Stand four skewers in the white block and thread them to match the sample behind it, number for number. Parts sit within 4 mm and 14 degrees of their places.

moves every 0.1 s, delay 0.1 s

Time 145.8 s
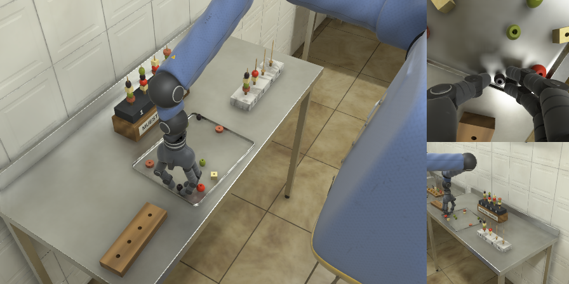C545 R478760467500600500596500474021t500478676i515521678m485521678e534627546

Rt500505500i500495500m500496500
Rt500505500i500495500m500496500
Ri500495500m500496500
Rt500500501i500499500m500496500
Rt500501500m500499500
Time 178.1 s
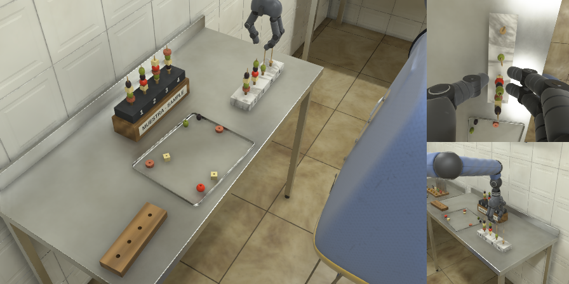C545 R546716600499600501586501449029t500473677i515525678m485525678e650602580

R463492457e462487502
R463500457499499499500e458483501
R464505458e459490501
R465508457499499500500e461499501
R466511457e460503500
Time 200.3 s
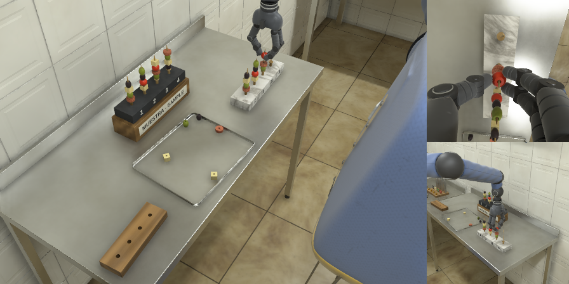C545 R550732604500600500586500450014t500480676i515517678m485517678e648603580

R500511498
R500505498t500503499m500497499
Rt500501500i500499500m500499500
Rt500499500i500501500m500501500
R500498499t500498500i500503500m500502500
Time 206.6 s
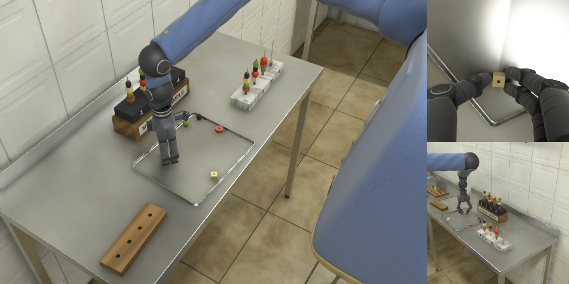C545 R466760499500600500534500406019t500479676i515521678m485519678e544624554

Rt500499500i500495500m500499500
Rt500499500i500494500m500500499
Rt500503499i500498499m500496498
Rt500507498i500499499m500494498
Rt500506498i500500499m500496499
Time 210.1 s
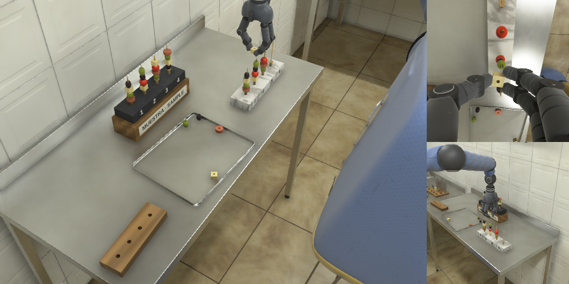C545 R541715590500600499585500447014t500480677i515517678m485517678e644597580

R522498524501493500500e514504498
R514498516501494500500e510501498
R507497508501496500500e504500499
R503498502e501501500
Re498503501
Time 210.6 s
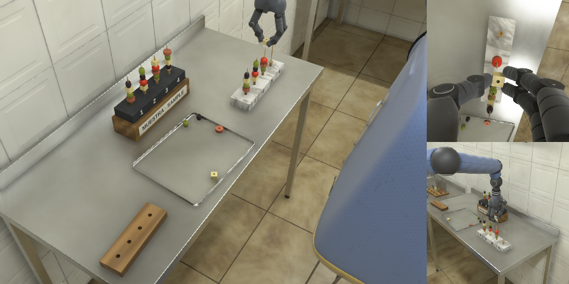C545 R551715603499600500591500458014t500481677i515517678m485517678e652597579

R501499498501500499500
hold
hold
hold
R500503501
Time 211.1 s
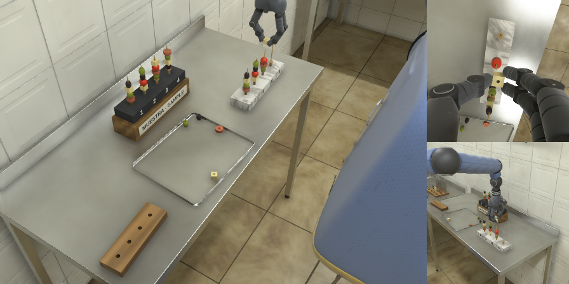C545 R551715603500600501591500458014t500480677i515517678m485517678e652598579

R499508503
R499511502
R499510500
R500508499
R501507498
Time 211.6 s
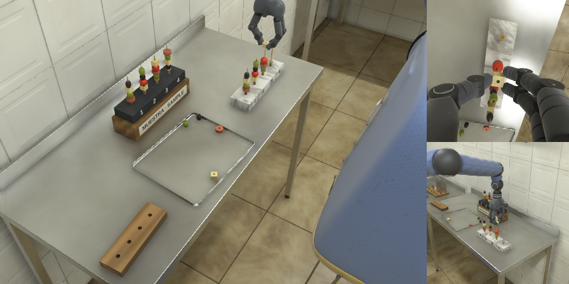C545 R551720604500600500591500458014t500481677i515517678m485517678e651599579

R501508498
R500510498
R499511499
R499512499
R500512498
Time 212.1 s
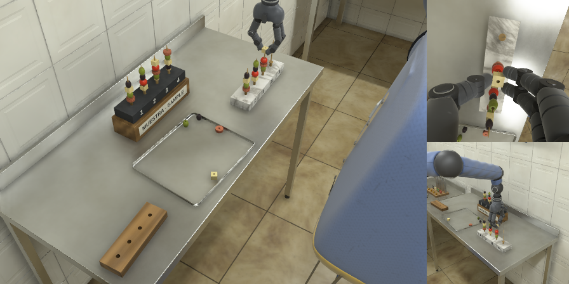C545 R551726604500600500591500458014t500481677i515517678m485517678e649601580

R500512498500500501500e495504501
R500508498
R501504498t500504499i500498499m500495498
R501501498t500501500i500499500m500498500
Rt500499500i500501500m500501500
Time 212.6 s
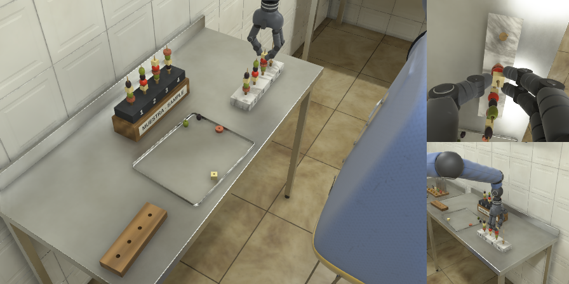C545 R551732604500600500591500458014t500480677i515517678m485517678e648603580

Rt500498500i500503500m500502500
Rt500497500i500504500m500504500
Rt500496500i500505500m500504500
Ri500504500m500505500
hold
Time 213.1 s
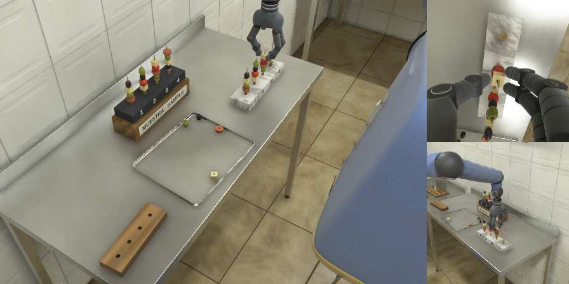C545 R551732604500600500591501458023t500476677i515522678m485521679e648603580

hold
hold
Rm500500499
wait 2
R500486498
R498473498t500501499
R490463495500501500500t500504498i500497499m500498499
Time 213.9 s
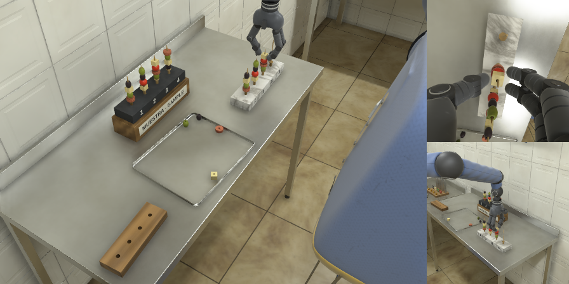C545 R551730604500600500591500458026t500475677i515523678m485523678e649602580

R481462491500502499500t500502500i500498500m500498500
R468471485500503499500t500502500i500498500e470485502
R457484481500504499500t500503499i500497499m500498499e460488503
R454498477500504500500t500499500i500500501m500500501e456495503
R457507473500504500500i500501500e457500502
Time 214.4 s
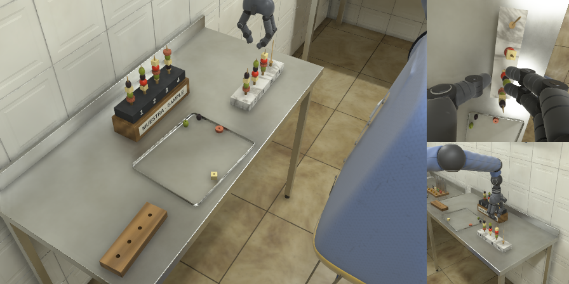C545 R538715599500600501589500454020t500478676i515521678m485521678e640596580

R463513470500504500500t500498501e461503501
R465516467500504500500
R468518465500504501500
R469520464500504501500
R470522464500504501500e464511498
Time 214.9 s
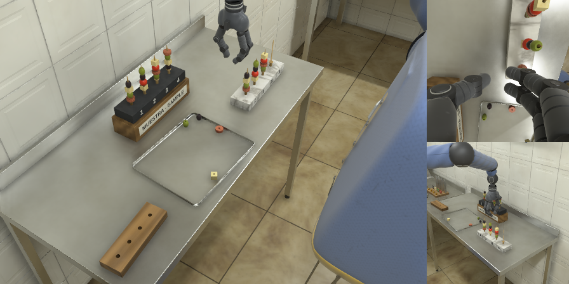C545 R518723584501600501585500448023t500477676i515522678m485522679e619597580

R471523464500504501500
R472524463500504501500
R474524463500504500500
R474524463500504501500
R474524464500504501500e467517494
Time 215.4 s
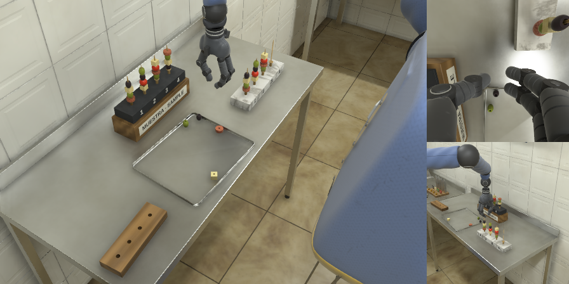C545 R503736565501600501581500441023t500477676i515522678m485522679e599603578

R477523467500504501500e466516492
R480519470500503500500
R486514477500503501500
R490509484500503501500
R496503493
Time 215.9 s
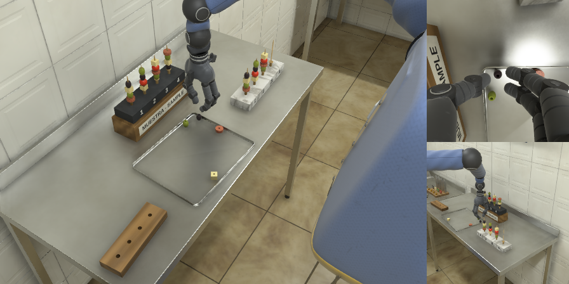C545 R492748549500600501577500436022t500477676i515522678m485522679e584610575

R499500497
hold
hold
R500505499500502500500
R500511500500505500500
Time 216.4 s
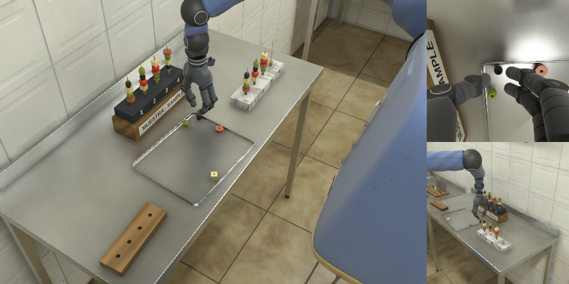C545 R490749548500600500576500435022t500477676i515522678m485522679e582612574

R500514501500506500500
R499512500500505500500
R500511499500503500500
R500509499
R500505499
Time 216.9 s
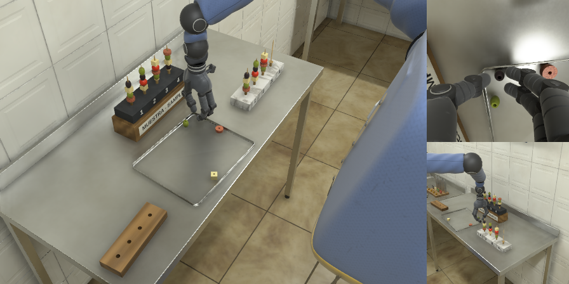C545 R490756548500600500570500429022t500477676i515522678m485522679e581617574

R501502499
R501500499
hold
Rt500504500i500496500m500495499
Rt500505500m500494499
Rt500505500i500496500m500494499
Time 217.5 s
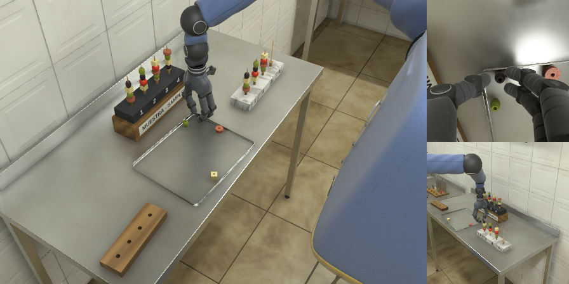C545 R490758548500600500570500429021t500478676i515521678m485521678e581618574

Rt500505500i500495500m500495500
Rt500505500m500496500
Rt500505500i500495500m500496500
Rt500505500i500495500m500495500
Rt500505500i500495500
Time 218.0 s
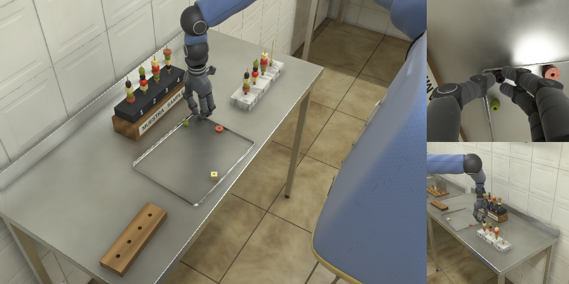C545 R490758548500600500570500429006t500486676i515515678m485513678e581618574

Rt500505500i500495500m500495500
Rt500499500i500495500m500495500
Rt500502499i500498499m500498499
hold
Rt500506499i500498499m500498499
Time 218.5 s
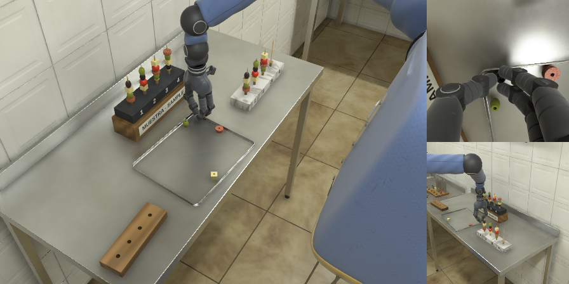C545 R490758548500600500570500429000t500487677i515510679m485509679e581618574

R500499498
R500499497
R500499495
R499499494
R498500493
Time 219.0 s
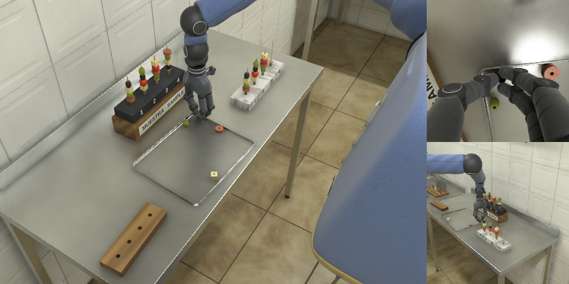C545 R490758547500600500570500429000t500490677i515511679m485510678e581618574

R498500493
R499499494t500503498
R500499495t500499498i500500499m500501499
Rt500493499i500506499m500507499
Rt500489500i500510500m500511500
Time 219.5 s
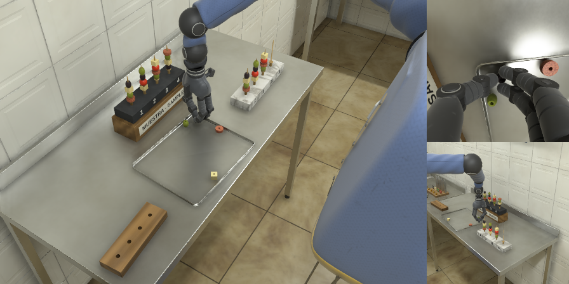C545 R489758545500600500570500429000t500488677i515511678m485510678e579618573

R500499499t500489500i500511500m500512500
Rt500493500i500509500m500510500
Ri500504500m500504500
Ri500501500
Ri500499500m500499500
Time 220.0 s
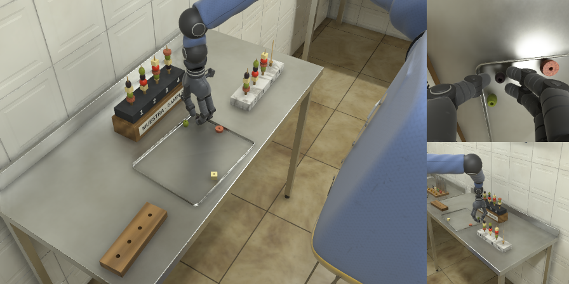C545 R489758545500600500570500429024t500477676i515523678m485523678e579618573

hold
hold
R501501499500505500500e498502500
R501503499500509500500
R501503499500507500500
hold
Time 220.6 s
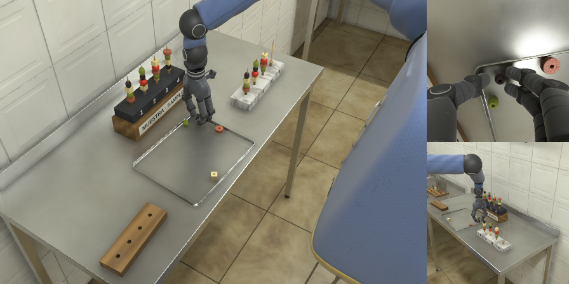C545 R489759545500600500565500424023t500477676i515522678m485522678e579619573

R501500499501501500500
Rt500504500i500497500m500497500
Rt500505500i500496500m500496500
R500498498i500496500
Rt500505500i500496500m500496500
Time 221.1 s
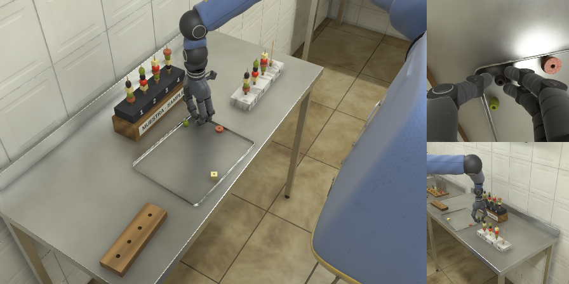C545 R489760545500600501563500423016t500480676i515519678m485520678e579619573

Rt500505500i500496500m500496500
Ri500496500m500496500
Rt500505500i500496500m500496500
Rt500499500i500501500m500496500
Rt500499500i500501500m500495500
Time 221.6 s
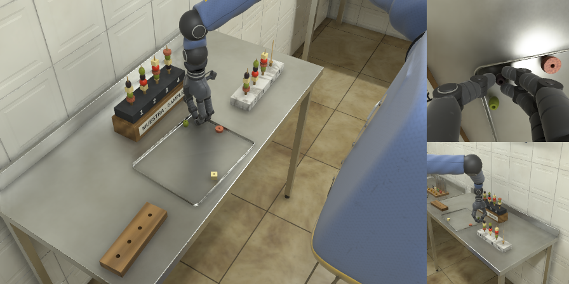C545 R489760545500600501563500423007t500485677i515515678m485515678e579619573

Rm500495500
Rm500495500
Rm500494500
Rt500503499i500499500m500498499
R500497499t500505498i500497499m500497498
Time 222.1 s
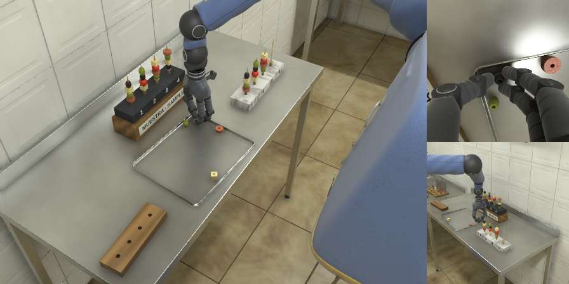C545 R489760545500600501564500423008t500483677i515516678m485511679e579619573

R500491499
R501483500i500497499
R507475505500499500500
R514469512500497500500
R522465520500496500500e530478509
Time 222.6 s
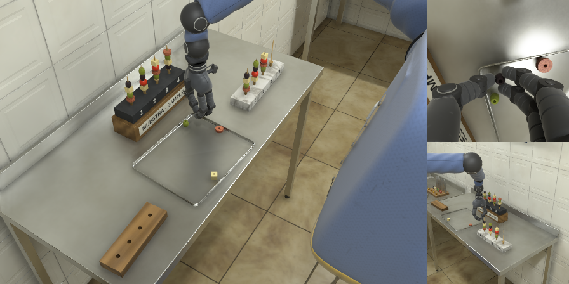C545 R491752547500600501564500423006t500485676i515515678m485511678e582616574

R527464526500496500500
R530464529499496500500
R532466530499495499500
R533467532500495499500m500497499
R532469532500496499500t500504499i500497499e538485504
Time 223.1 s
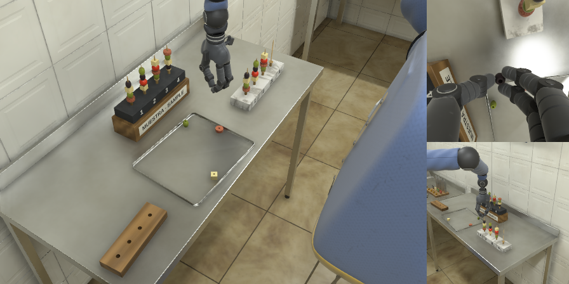C545 R506734562499600500571500429006t500485676i515515678m485511678e602605579

R534472533500496499500e540486503
R535475534500495500500e540491502
R536478535501495499500e538493501
R537482536501495499500e536495500
R537484537500496499500
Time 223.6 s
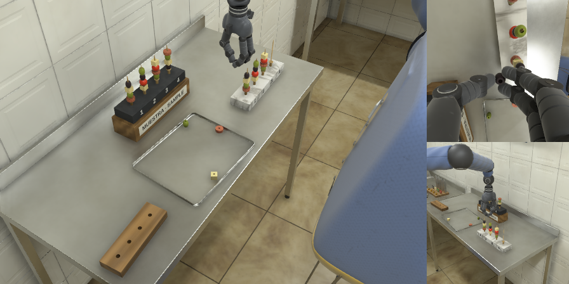C545 R524722581499600500576501435006t500485677i515515678m485511678e624598581

R538486538500496499500
R539489538501495500500
R539491538501495500500e533502497
R539493538500496499500e528502497
R538494537500496499500e524504497
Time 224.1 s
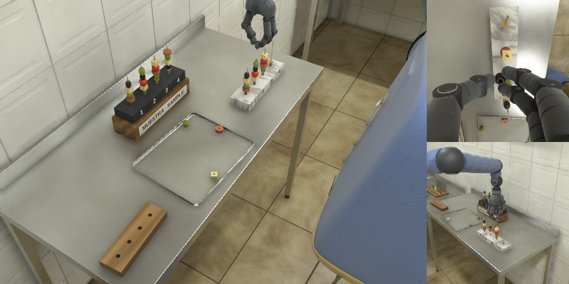C545 R544717602499600500581500442006t500485677i515515678m485511678e645599580

R534496533501495499500e522504497
R528497526501495500500t500503499e515505498
R520497518501496500500t500504499e511502498
R513497511501497500500t500503499e505501499
R506497505m500498499e501502500
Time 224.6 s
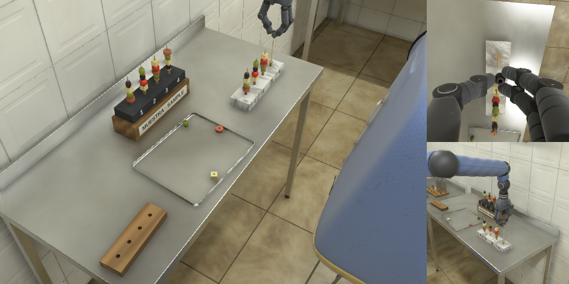C545 R559716617499600500586501449006t500485677i515515678m485511678e656600578

R502498501501500499500
hold
hold
hold
R499503499
